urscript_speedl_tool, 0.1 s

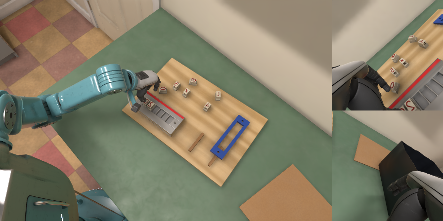R 57 737 -114, 0 100 0, 100 0 4, 96, tips 15 -12 123, 21 106 124, 4 106 125. L -80 758 407, -1 100 -2, -68 -2 -74, 24, tips 15 -20 124, 15 -76 126, 6 -44 74. Base. Camera 1655, -3 91 41, 100 3 0

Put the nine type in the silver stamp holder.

speedl(in_tool([0.000, 0.000, 0.000, 0.00, 0.00, 0.00]), a=5) # right
rq_move(0) # right
set_thumb([0.000, 0.000, 0.000]) # right
set_index([0.000, 0.000, 0.000]) # right
set_middle([0.000, 0.000, 0.000]) # right
speedl(in_tool([0.036, -0.134, -0.024, 0.00, 0.02, 0.68]), a=5) # left
rq_move(193) # left
set_thumb([0.000, 0.000, 0.000]) # left
set_index([0.000, 0.000, 0.000]) # left
set_middle([0.000, 0.000, 0.000]) # left
set_base([0.000, 0.000, 0.00])
